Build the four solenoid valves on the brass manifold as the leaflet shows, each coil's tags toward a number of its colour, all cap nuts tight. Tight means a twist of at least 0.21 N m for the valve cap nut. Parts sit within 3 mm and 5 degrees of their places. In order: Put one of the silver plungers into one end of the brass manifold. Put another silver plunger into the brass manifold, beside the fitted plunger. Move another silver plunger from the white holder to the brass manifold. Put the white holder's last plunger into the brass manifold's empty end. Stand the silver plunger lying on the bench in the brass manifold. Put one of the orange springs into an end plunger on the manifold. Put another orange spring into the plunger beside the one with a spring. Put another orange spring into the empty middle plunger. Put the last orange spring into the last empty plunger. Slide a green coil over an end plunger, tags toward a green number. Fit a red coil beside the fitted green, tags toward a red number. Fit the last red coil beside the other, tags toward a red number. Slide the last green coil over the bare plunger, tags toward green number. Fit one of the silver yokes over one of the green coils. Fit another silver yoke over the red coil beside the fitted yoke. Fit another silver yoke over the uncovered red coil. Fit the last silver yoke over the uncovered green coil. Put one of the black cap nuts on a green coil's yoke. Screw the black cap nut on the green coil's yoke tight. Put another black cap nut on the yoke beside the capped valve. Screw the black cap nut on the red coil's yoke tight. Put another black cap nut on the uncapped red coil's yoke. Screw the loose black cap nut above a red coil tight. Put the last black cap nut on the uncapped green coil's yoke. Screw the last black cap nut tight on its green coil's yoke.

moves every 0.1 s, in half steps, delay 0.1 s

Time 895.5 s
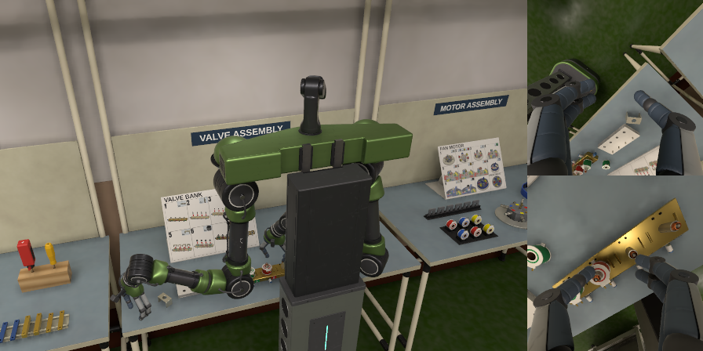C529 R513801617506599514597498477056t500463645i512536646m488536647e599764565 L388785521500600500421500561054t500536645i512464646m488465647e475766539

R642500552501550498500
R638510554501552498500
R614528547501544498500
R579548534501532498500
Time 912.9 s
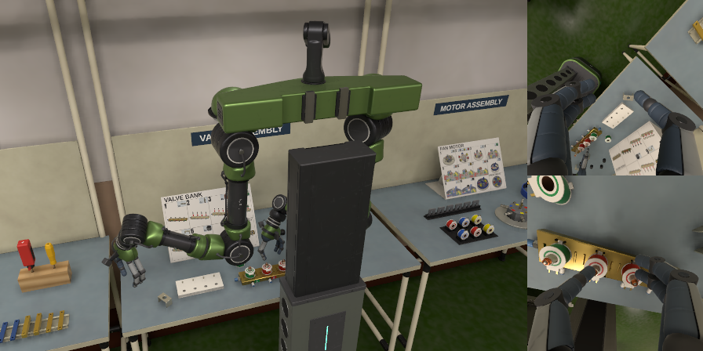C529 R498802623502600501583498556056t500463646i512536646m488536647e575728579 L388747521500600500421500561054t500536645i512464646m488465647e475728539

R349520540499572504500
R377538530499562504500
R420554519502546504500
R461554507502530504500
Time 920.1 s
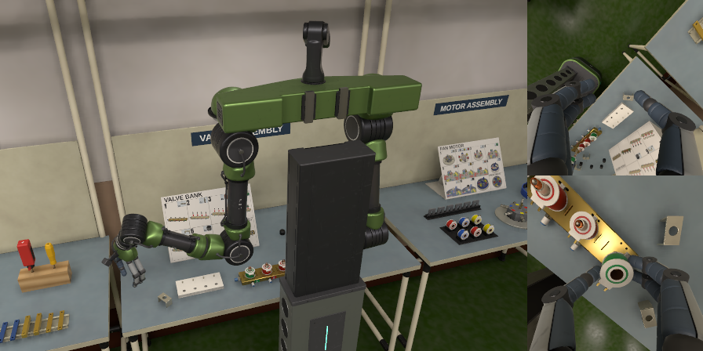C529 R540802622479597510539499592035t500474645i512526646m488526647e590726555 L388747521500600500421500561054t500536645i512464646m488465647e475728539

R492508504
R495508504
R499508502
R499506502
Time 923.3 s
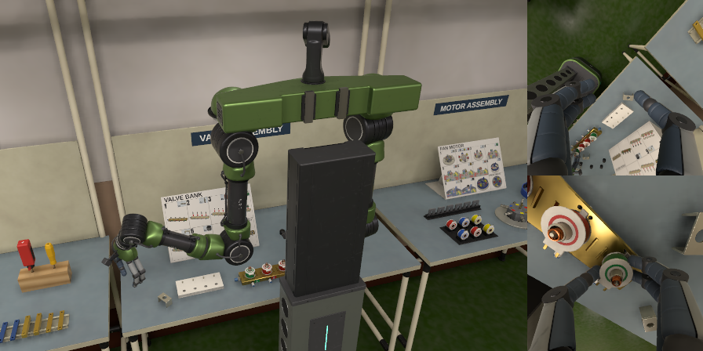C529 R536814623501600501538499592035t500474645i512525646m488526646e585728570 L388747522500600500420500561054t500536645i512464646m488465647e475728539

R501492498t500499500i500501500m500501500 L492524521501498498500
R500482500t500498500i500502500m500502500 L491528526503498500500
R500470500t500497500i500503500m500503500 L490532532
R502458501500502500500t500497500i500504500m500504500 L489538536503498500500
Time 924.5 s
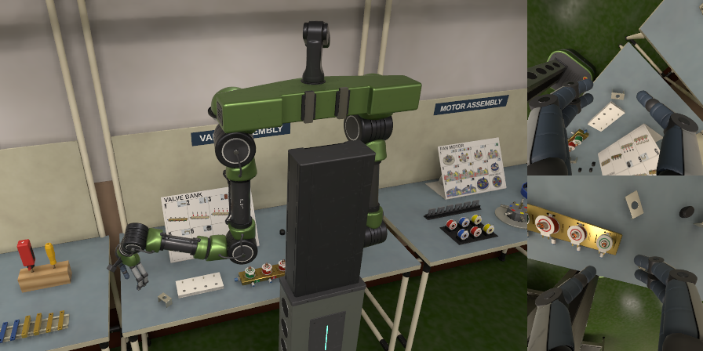C529 R544776626501600501580498560053t500464646i512534646m488535647e589726557 L383768540502600503419500559061t500540645i512462646m488461647e480728540

R590378522504580501500 L504546540
R600388535508580503500 L507546539
R617402539509578501500 L507548539500500500500
R631418537510578500500 L509550539
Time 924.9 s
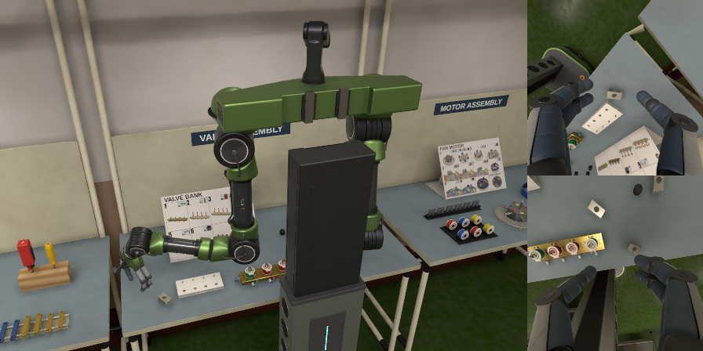C529 R560754630500600504599499516053t500464646i512535646m488535647e585725549 L383777547502600504419499558061t500540645i512462646m488461647e482728540

R643436523508576499500 L509550539
R649454505507576497500 L510548537
R646474479503576500500 L514548535
R640494455499578502500 L517548534499502502500
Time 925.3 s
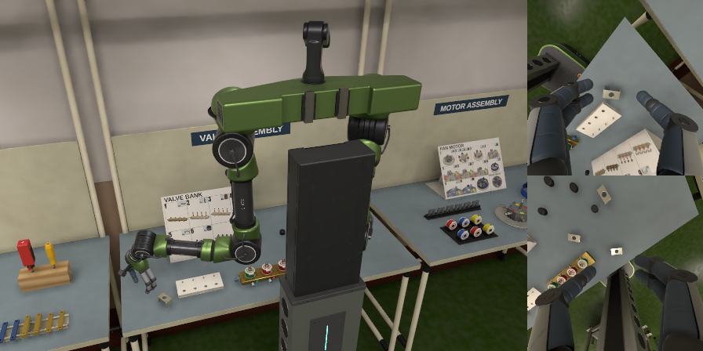C529 R585744634502600508595500470054t500464646i512535646m488535647e575725551 L385786554502600503419500558061t500540645i512462646m488461647e484728539

R625508439495580504500 L519548536
R611518437492580504500 L522548535
R605520442491580506500 L524548532499502502500
R608518449494580505500 L527546531
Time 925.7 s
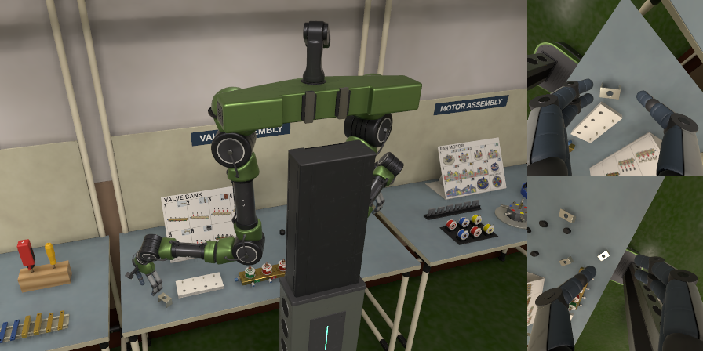C529 R606745624501600504571502429054t500464646i512535646m488535647e563724553 L388795561502600503419500559061t500540645i512462646m488461647e486728539

R620512460495582504500 L528546530497502500500
R634504468497582500500 L529544528497502500500
R645500476497580498500 L529542525499504502500
R651498478497578498500 L528540523499504502500
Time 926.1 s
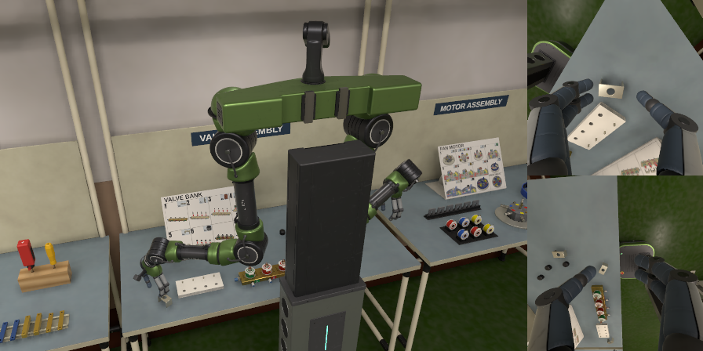C529 R627746617499600502529502404054t500464646i512535646m488535647e562725562 L393803566502600501420501560061t500540645i512462646m488461647e488728537

R652500476498574499500 L524536517
R647504473498568499500 L520532514499502502500
R626506475498556499500 L517524510
R600508478498542499500 L514520508499502502500
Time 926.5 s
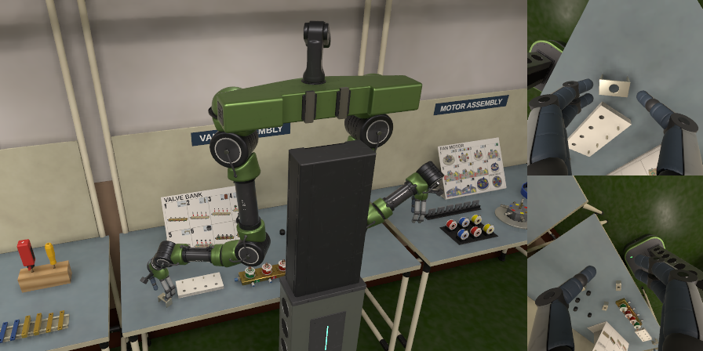C529 R653747613499600501485500401054t500464646i512535646m488535647e575728571 L397810569501600500421501562061t500540645i512462646m488461647e489727536

R562504485500524497500 L509514504
L504510501
R507500497500504497500 L501506498
hold
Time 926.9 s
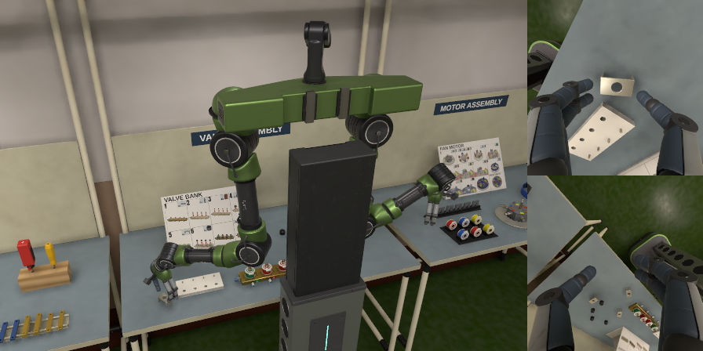C529 R663747611500600500471500404054t500464646i512535646m488535647e583728574 L399812570500600499422500562061t500540645i512462646m488461647e490727536

hold
hold
hold
hold
hold
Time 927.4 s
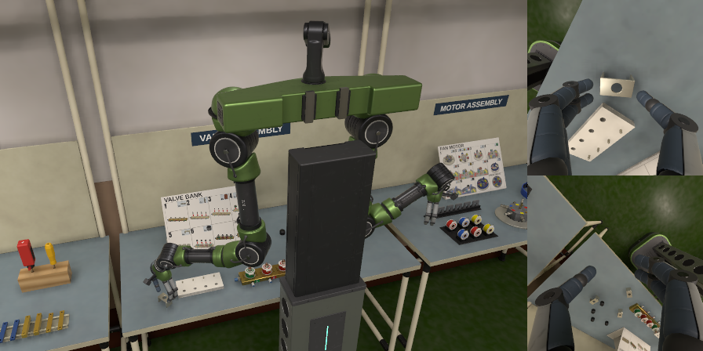C529 R663747611500600500471500404054t500464646i512535646m488535647e583728574 L399812570500600499422500562061t500540645i512462646m488461647e490727536

R500500497 L500498500
hold
R498500499
R498500499
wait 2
L497502498
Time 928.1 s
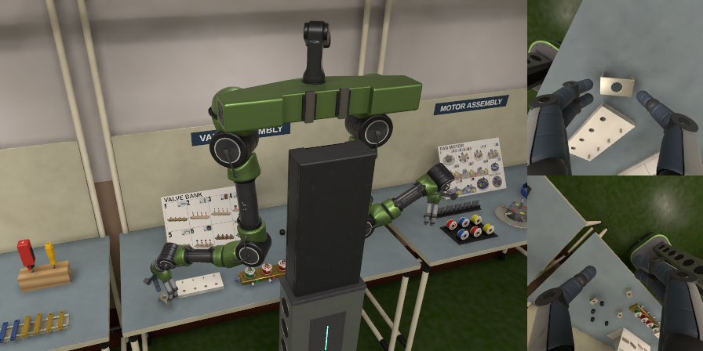C529 R663748611500600500471500404054t500464646i512535646m488535647e583728573 L399812570500600499422500562061t500540645i512462646m488461647e490727536

L495508497
L494520498502502501500
L497530500
L500528500
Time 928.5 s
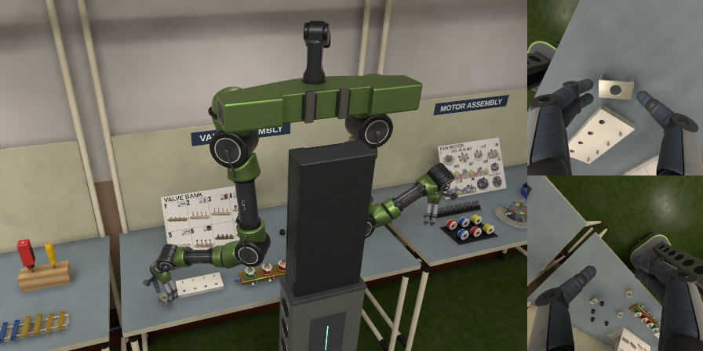C529 R663748611500600500471500404054t500464646i512535646m488535647e583728573 L398814570500600500422500563061t500540645i512462646m488461647e489727536

L500520500
L501510498
hold
hold
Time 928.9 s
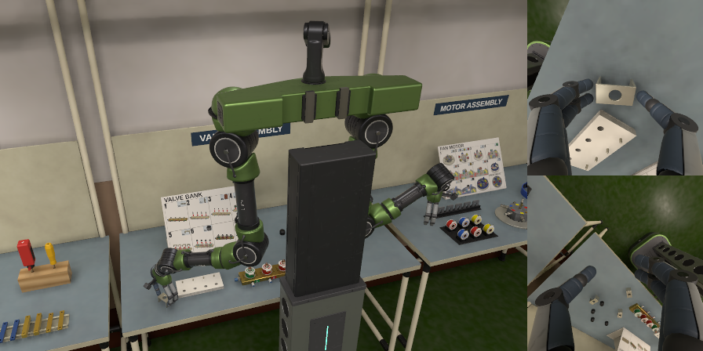C529 R663748611500600500471500404054t500464646i512535646m488535647e583728573 L398818570500600500422500563061t500540645i512462646m488461647e488728536

hold
Lt500495500i500505500m500505500
hold
Lt500495500m500505500
Lt500495500i500505500m500505500
Lt500495500i500505500m500505500
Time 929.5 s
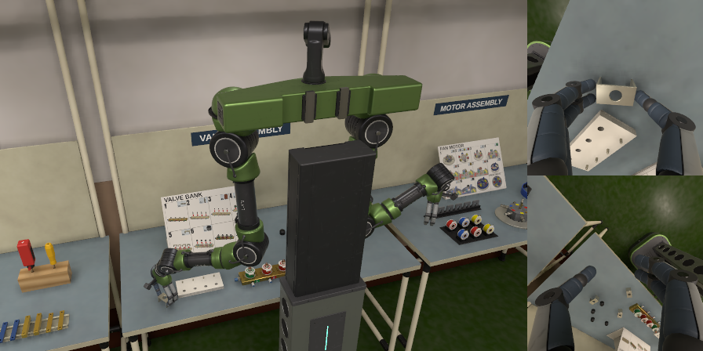C529 R663748611500600500471500404054t500464646i512535646m488535647e583728573 L398818570500600500422500563053t500535645i512466646m488466647e488728536

Lt500501500i500501500m500501500
Lt500491498i500506499m500507498
Lt500480494i500514497m500515496
Lt500473491i500520495m500520494
Lm500520495
